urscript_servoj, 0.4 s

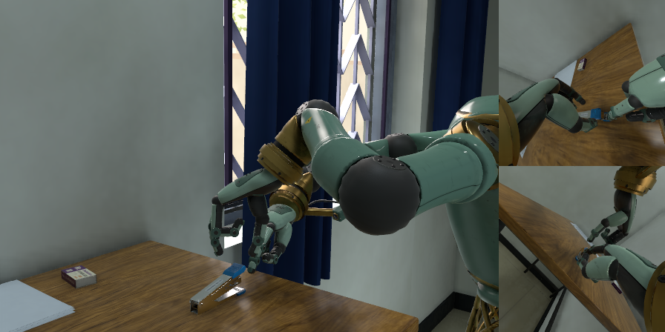R joints 80 -19 84 54 -52 -28 -51, 331 270 6, -4 43 -90, -9 90 43, 0, tips 28 65 79, 24 93 102, 4 33 54. L joints 137 94 60 141 -120 -101 76, 320 346 65, -1 8 -100, -79 -62 -5, 21, tips 13 -16 104, 13 -62 106, 6 -36 63. Torso joints 545. Camera -118 864 291, 62 -77 -16, -78 -62 0
servoj([1.4006, -0.3348, 1.4683, 0.9388, -0.9103, -0.4930, -0.8869]) # right
rq_move(255) # right
set_thumb([0.028, 0.065, 0.079]) # right
set_index([0.024, 0.093, 0.102]) # right
set_middle([0.004, 0.033, 0.054]) # right
servoj([2.3844, 1.6450, 1.0554, 2.4532, -2.0885, -1.7633, 1.3334]) # left
rq_move(190) # left
set_thumb([0.013, -0.016, 0.104]) # left
set_index([0.013, -0.062, 0.106]) # left
set_middle([0.006, -0.036, 0.063]) # left
set_torso([0.545])

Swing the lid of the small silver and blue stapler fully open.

servoj([1.5646, -0.3135, 1.2385, 1.1448, -0.9408, -0.1952, -0.5395]) # right
set_thumb([0.028, 0.066, 0.079]) # right
servoj([2.4069, 1.8004, 1.1032, 2.4235, -2.0242, -1.6054, 0.8991]) # left
set_middle([0.006, -0.037, 0.063]) # left
